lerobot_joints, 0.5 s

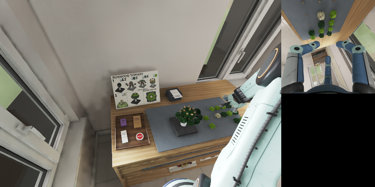R joints 59 32 106 39 1 -60, 325 -566 1030, 30 -57 -76, 69 -42 59, 51, tips 0 -34 146, 29 17 146, -29 17 146. Torso joints 322. Base. Head -20 42. Camera 47 182 1580, 70 -25 -67, -34 -94 0
{"j1.pos": 59.2, "j2.pos": 31.9, "j3.pos": 105.5, "j4.pos": 39.5, "j5.pos": 0.6, "j6.pos": -59.7, "grip.pos": 36, "thumb_x.pos": 0.0, "thumb_y.pos": -33.6, "thumb_z.pos": 146.4, "index_x.pos": 28.8, "index_y.pos": 16.6, "index_z.pos": 146.2, "middle_x.pos": -29.1, "middle_y.pos": 16.6, "middle_z.pos": 146.1, "t1.pos": 322.0, "forward.pos": 0.0, "left.pos": 0.0, "turn_left.pos": 0.0, "pan.pos": -20.0, "tilt.pos": 42.0}

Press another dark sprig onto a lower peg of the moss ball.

{"j1.pos": 63.7, "j2.pos": 39.2, "j3.pos": 94.4, "j4.pos": 27.2, "j5.pos": 9.0, "j6.pos": -64.3, "grip.pos": 37, "thumb_x.pos": 0.0, "thumb_y.pos": -33.2, "thumb_z.pos": 146.3, "index_x.pos": 29.4, "index_y.pos": 16.6, "index_z.pos": 146.2, "middle_x.pos": -29.3, "middle_y.pos": 16.7, "middle_z.pos": 146.0, "t1.pos": 322.0, "forward.pos": 0.0, "left.pos": -0.1, "turn_left.pos": 0.0, "pan.pos": -19.8, "tilt.pos": 42.1}
